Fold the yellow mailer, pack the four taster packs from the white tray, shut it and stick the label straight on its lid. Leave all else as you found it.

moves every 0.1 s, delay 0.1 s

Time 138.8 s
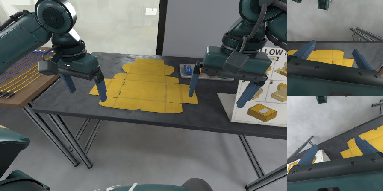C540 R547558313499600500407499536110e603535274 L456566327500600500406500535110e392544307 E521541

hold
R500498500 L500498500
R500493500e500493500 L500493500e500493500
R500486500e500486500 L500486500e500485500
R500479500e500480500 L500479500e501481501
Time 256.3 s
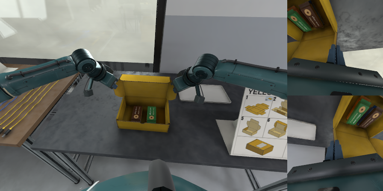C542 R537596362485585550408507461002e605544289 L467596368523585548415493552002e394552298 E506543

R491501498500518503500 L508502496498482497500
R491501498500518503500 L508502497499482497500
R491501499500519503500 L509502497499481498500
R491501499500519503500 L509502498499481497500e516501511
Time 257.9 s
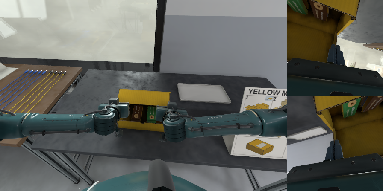C542 R529610348511543590401497514002e594563292 L473610353505543590400505503002e398572293 E506543

R499522490517499500500e491525494 L498523491518499499500
R499522492517500500500e488525494 L498523493518499500500
R499518493514500500500 L498519495514499500515
R499511496507499500500 L499512497507500500511
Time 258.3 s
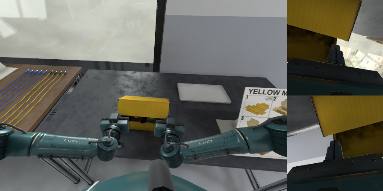C542 R528618345511519598401495513002e589574290 L473618349505518598400506504004e400581288 E506543

hold
hold
L500499494
L500497481
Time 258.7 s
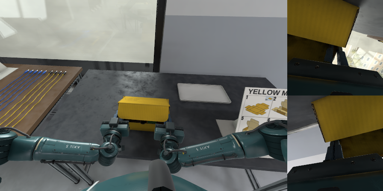C542 R528618344511516598401494512002e589575289 L473619348505517598400506505013e400582288 E506543

L492496475
L475497483e479490488
L467495497498503504540
L476486506492511511540
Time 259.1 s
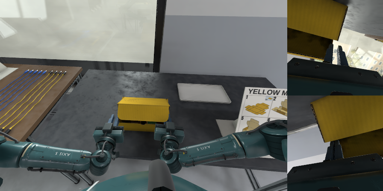C542 R528618344510516598401494511002e589574289 L465617342507519598400504506016e392577283 E506543

L487477508487518516540
L492473508484520518540
L495473508484520518540
L500473509485520517540
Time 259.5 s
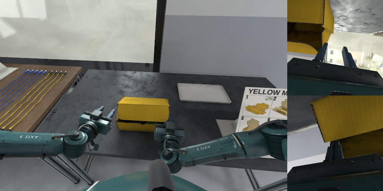C542 R528618344510516598401494511002e589574289 L461607345524542588407484534052e379557279 E506543

L505474509485520517540e492459502
L510476509485520517540e501463511
L514478508485520517532e509465519
L519479507484520517500
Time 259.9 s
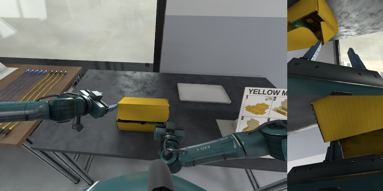C542 R528618344510517598401494511002e589574289 L464597349534565568426473562088e379542283 E506543

L524481505484521518500
L528485502484521519500
L530490499484522519500
L531496496484521518500
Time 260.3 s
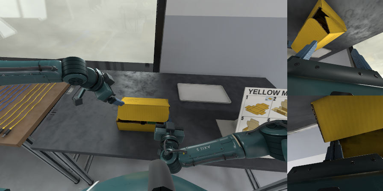C542 R528618344510516598401494511002e589574289 L475590350530586541457474586102e391529297 E506543

L532499493484521518500
L532501492484520518500
L532501492485520518500
L532502492485521518500
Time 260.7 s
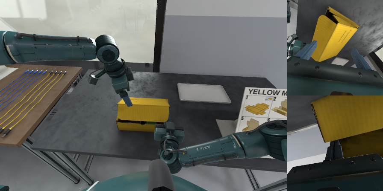C542 R528618344510516598401494511002e589574289 L488590348514598514489488599102e413524310 E506543

L528501493486519516500e557496518
L515500496492511509500
L505500499
L499500500
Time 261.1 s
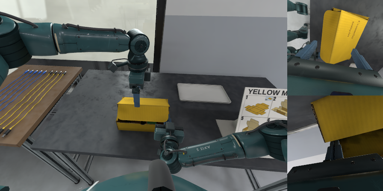C542 R528619344510516598401494511002e589574289 L495591346500600499508501600102e428523315 E506543

hold
hold
L499516499
L498531497
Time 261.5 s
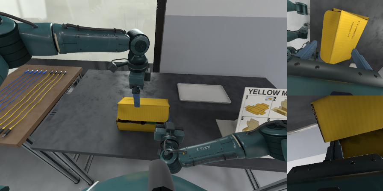C542 R528619344510517598401494511002e589574289 L495592346500600500508500600102e428524315 E506543

L497539495
L498537496500499500500e500516502
L499530497502499500500e500510501
R501501500499500500515 L500522499504500500500
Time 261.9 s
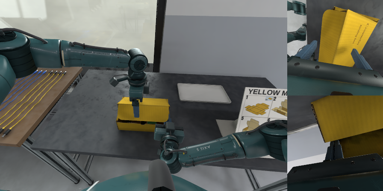C542 R528618344510516598401494511002e589574289 L494607344500600501507499600102e428531316 E506543

R501501500499500500511 L500511499
hold
hold
R500499498499500500500
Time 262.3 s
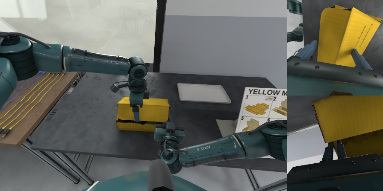C542 R528619344510517598401494511013e589574289 L494610343500600503508497600102e428531316 E506543

R498498485496499499500
R498497474492498498500e507497498
R506500478488497497500e515490498
R515503491488497497487e521485496
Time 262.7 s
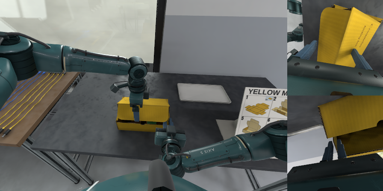C542 R528618336508527596400498509013e593572289 L494610343500600503508496600102e428531316 E506543

R514510502491498498500e515490496
R506515507e503500498
R501513506e498503500
hold
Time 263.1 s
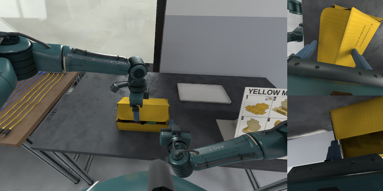C542 R532621338507533594400500507000e596570288 L494610343500600504508496600102e428531316 E506543

hold
R501507500
L500501502500500500483
L501502507502499500500
L502503512505498500470
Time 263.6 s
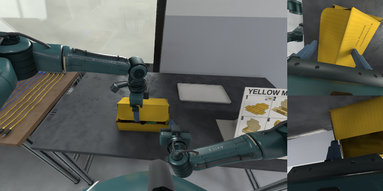C542 R532621338507532594400500507000e596571288 L494610344500600504507496600095e428531316 E506543

L502505512508499499500
L501506511511499499473
L500506510511500499500
L500505509510500500500
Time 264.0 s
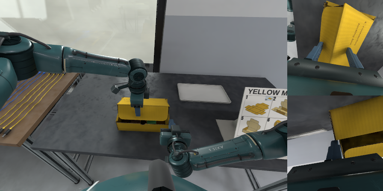C542 R532621338507532594400500507000e596571288 L495611348501599517505483598060e428531316 E506543

hold
L500504503502500500500
L500507500
R500506500 L499511497
